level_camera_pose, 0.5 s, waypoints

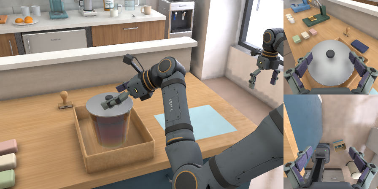R 541 548 1076, 0 100 0, 94 0 34, 106. L -101 429 762, -81 53 27, 31 0 95, 106. Camera 1503, 0 48 88, 100 0 0
R635637519500600500594500534106 L475607440419553527531500595106

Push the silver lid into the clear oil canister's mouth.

L477605440419553527531500595106
